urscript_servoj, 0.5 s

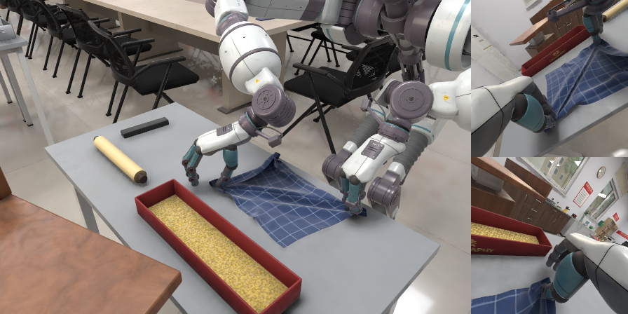R joints 139 17 -118 92 55 -87 120, 874 -37 808, 19 -15 -97, 77 -60 24, 43, tips 22 26 153, 30 89 155, 6 89 154. L joints -42 113 68 128 51 -63 72, 677 261 808, 0 0 -100, -100 0 0, 0, tips 19 -49 154, 29 -63 155, 5 -60 154. Torso joints 280. Base. Camera 1303 581 1363, -54 -64 -55, -76 65 -2
servoj([2.4243, 0.2931, -2.0660, 1.6113, 0.9562, -1.5217, 2.0908]) # right
rq_move(163) # right
set_thumb([0.022, 0.026, 0.153]) # right
set_index([0.030, 0.089, 0.155]) # right
set_middle([0.006, 0.089, 0.154]) # right
servoj([-0.7353, 1.9710, 1.1949, 2.2267, 0.8987, -1.1017, 1.2575]) # left
rq_move(255) # left
set_thumb([0.019, -0.049, 0.154]) # left
set_index([0.029, -0.063, 0.155]) # left
set_middle([0.005, -0.060, 0.154]) # left
set_torso([0.280])
set_base([0.000, 0.000, 0.0000])

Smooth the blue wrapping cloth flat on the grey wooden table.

servoj([2.4209, 0.3101, -2.0728, 1.6171, 0.9399, -1.5167, 2.0862]) # right
rq_move(165) # right
set_thumb([0.020, 0.027, 0.153]) # right
set_index([0.030, 0.090, 0.154]) # right
servoj([-0.7354, 1.9718, 1.1946, 2.2252, 0.8996, -1.1019, 1.2563]) # left
set_thumb([0.025, -0.081, 0.141]) # left
set_index([0.028, -0.042, 0.145]) # left
set_middle([0.007, -0.052, 0.150]) # left
set_base([0.000, 0.000, 0.0002])
